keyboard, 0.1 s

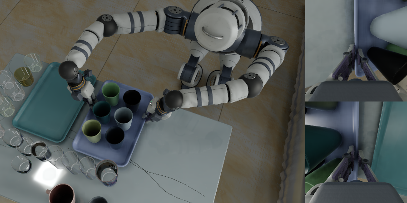R -202 1115 570, 25 96 -9, -91 26 33, 9. L 28 1113 519, -39 91 14, -86 -41 31, 6. Camera 1157, 4 88 47, 100 -5 0

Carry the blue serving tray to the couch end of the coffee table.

R> d1 r3 x9 L> d1 r3 x6
